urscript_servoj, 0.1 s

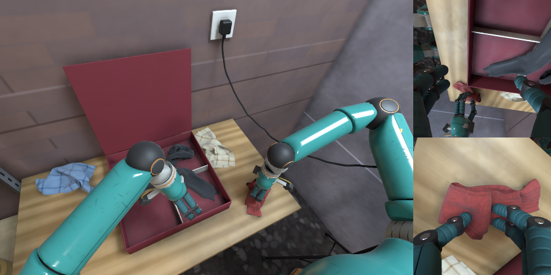R joints 138 59 -100 123 98 -72 -37, 426 -89 775, 4 -4 -100, -60 80 -5, 29, tips 0 -24 146, 12 23 146, -12 22 147. L joints 105 85 -48 116 116 -87 -114, 456 184 897, -3 -34 -94, 99 9 -6, 95, tips 0 56 146, 12 -55 146, -12 -55 147. Torso joints 297. Base. Camera 224 278 1447, 56 -34 -75, -43 -90 8
servoj([2.4007, 1.0313, -1.7395, 2.1490, 1.7132, -1.2560, -0.6497]) # right
rq_move(197) # right
set_thumb([0.000, -0.024, 0.146]) # right
set_index([0.012, 0.023, 0.146]) # right
set_middle([-0.012, 0.022, 0.147]) # right
servoj([1.8363, 1.4822, -0.8464, 2.0171, 2.0199, -1.5249, -1.9947]) # left
rq_move(64) # left
set_thumb([0.000, 0.056, 0.146]) # left
set_index([0.012, -0.055, 0.146]) # left
set_middle([-0.012, -0.055, 0.147]) # left
set_torso([0.297])
set_base([0.000, 0.000, 0.0000])

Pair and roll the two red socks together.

servoj([2.3932, 1.0393, -1.7358, 2.1458, 1.7199, -1.2476, -0.6598]) # right
rq_move(196) # right
set_thumb([0.000, -0.023, 0.146]) # right
set_middle([-0.012, 0.023, 0.147]) # right
servoj([1.8359, 1.4812, -0.8473, 2.0169, 2.0190, -1.5251, -1.9946]) # left
rq_move(63) # left
set_thumb([0.000, 0.057, 0.146]) # left
set_index([0.012, -0.056, 0.146]) # left
set_middle([-0.012, -0.056, 0.147]) # left
